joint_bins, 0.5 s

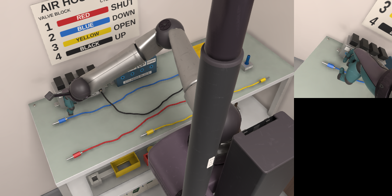R joints 10 83 66 93 52 -56 -70, 576 311 62, 1 24 -97, 100 -6 0, 10, tips 18 29 106, 18 65 108, 7 44 74, -10 40 66, -21 39 59. Torso joints 827. Base. Camera -266 365 964, 60 -30 -74, -47 -88 -3

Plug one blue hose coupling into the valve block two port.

128 128 127 128 128 130 126 27 128 128 128 128 128 128 128 128 128 128 128 128 128 128 128 128 128 128 128
